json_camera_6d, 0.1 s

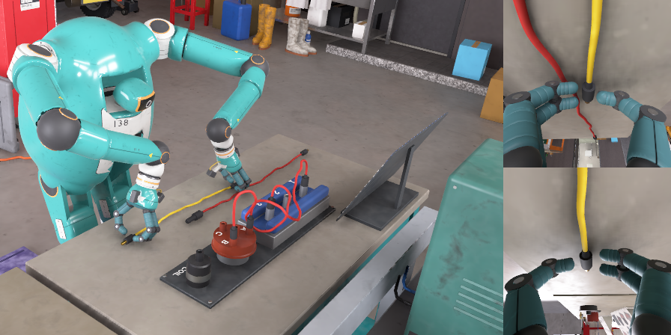R -320 187 1572, -30 95 9, 85 31 -42, 33, tips 0 -26 129, 12 24 131, -12 24 130. L -49 57 1886, 20 71 68, -67 -41 62, 23, tips 0 21 128, 12 -20 129, -12 -19 130. Base. Camera 922, 10 -89 -45
{"right": {"position": [-0.320, 0.187, 1.572], "rotation": [0.422, 0.048, 0.905, 0.854, 0.315, -0.415], "gripper": 0.033, "thumb": [0.000, -0.026, 0.129], "index": [0.012, 0.024, 0.131], "middle": [-0.012, 0.024, 0.130]}, "left": {"position": [-0.049, 0.057, 1.886], "rotation": [-0.719, 0.578, -0.386, -0.665, -0.410, 0.624], "gripper": 0.023, "thumb": [0.000, 0.021, 0.128], "index": [0.012, -0.020, 0.129], "middle": [-0.012, -0.019, 0.130]}, "base": [0.000, 0.000, 0.000]}

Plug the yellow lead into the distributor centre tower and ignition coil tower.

{"right": {"position": [-0.321, 0.191, 1.574], "rotation": [0.423, 0.047, 0.905, 0.854, 0.314, -0.416], "gripper": 0.033, "thumb": [0.000, -0.025, 0.129], "index": [0.012, 0.025, 0.130], "middle": [-0.012, 0.024, 0.131]}, "left": {"position": [-0.049, 0.061, 1.889], "rotation": [-0.718, 0.577, -0.388, -0.666, -0.408, 0.624], "gripper": 0.025, "thumb": [0.000, 0.022, 0.129], "index": [0.012, -0.021, 0.130], "middle": [-0.012, -0.021, 0.130]}, "base": [0.000, 0.000, 0.000]}
